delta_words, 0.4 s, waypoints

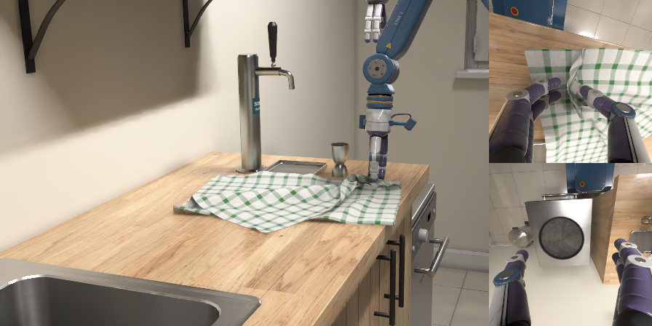R 374 114 1961, 0 100 0, -41 0 -91, 126, tips 0 -75 146, 12 74 147, -12 74 147. L 282 396 1494, -8 98 -16, -27 -17 -95, 28, tips 0 23 146, 12 -22 146, -12 -22 147. Camera 1340, -1 23 97, 100 4 0

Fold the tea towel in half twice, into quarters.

R near 1 tipaway 0 L left 12 up 18 near 12 tipaway 4 cw 18 tipright 4 close 11t500495499i500504499m500504499
